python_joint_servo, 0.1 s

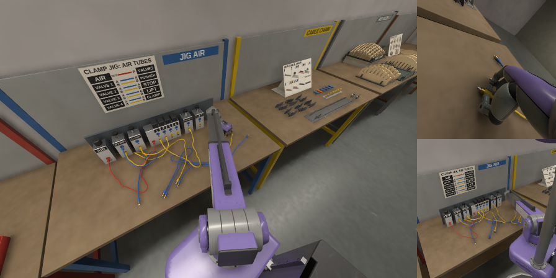R joints 38 78 298 -37 -91 117, 564 -550 -3, 1 -8 -100, -87 -50 3, 0, tips 18 36 104, 19 58 104, 7 32 78, -8 29 71, -16 30 60. Torso joints 708. Base. Camera 16 117 838, 51 -45 -73, -66 -75 0
arm.servo_j([0.660, 1.357, 0.298, -0.645, -1.590, 2.050])
arm.gripper.move(0.000)
arm.move_thumb(0.018, 0.036, 0.104)
arm.move_index(0.019, 0.058, 0.104)
arm.move_middle(0.007, 0.032, 0.078)
arm.move_ring(-0.008, 0.029, 0.071)
arm.move_little(-0.016, 0.030, 0.060)
torso.move(0.708)
base.move(0.000, 0.000, 0.000)

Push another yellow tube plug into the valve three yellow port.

arm.servo_j([0.656, 1.391, 0.282, -0.641, -1.602, 2.023])
arm.move_thumb(0.020, 0.051, 0.095)
arm.move_index(0.022, 0.042, 0.093)
arm.move_middle(0.007, 0.031, 0.074)
arm.move_ring(-0.008, 0.028, 0.067)
arm.move_little(-0.016, 0.031, 0.058)
